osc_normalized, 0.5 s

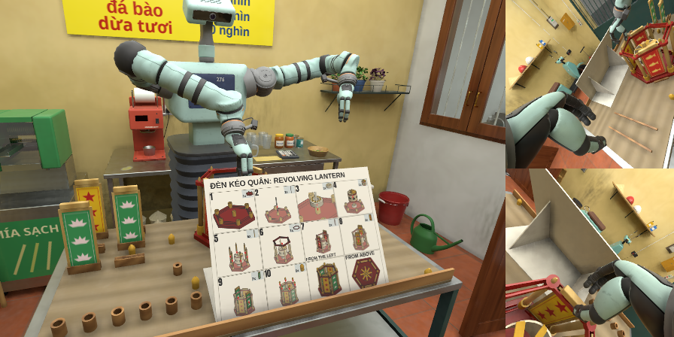R 556 -52 229, 3 -2 -100, 100 -5 3, 30, tips 13 18 104, 18 61 105, 3 60 105. L 410 367 350, 0 0 -100, -87 50 0, 29, tips 12 -19 104, 17 -60 106, 3 -60 105. Base. Camera 1237 -321 510, -87 38 -33, 39 92 3

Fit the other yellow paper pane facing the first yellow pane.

[-0.152, -0.246, 0.273, -0.001, -0.003, -0.012, 0.17, 0.000, -0.006, 0.000, 0.000, 0.007, 0.000, -0.005, 0.008, 0.005, 0.000, 0.000, 0.000, 0.000, 0.000, 0.000, 0.28, 0.000, 0.000, 0.000, 0.000, 0.000, 0.000, 0.000, 0.000, 0.000, 0.000, 0.000, 0.000]
